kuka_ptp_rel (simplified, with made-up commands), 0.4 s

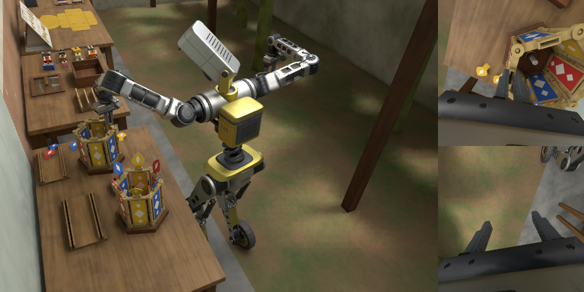R joints 51 108 -46 101 103 -93 -16, 282 -542 293, 0 0 -100, -24 97 0, 77. L joints -41 134 15 92 126 -58 17, 453 392 217, 1 0 -100, -7 100 0, 10. Torso joints 406. Base. Camera -950 874 1233, 59 -51 -63, -62 -78 5

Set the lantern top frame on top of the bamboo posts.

R: PTP_REL {A1 0.05, A2 0.13, A3 -0.12, A4 0.00, A5 0.09, A6 0.10, A7 -0.12}
L: PTP_REL {A1 0.49, A2 0.02, A3 -0.09, A4 0.29, A5 -0.11, A6 -0.09, A7 0.24}
L: GRIP(29.6)
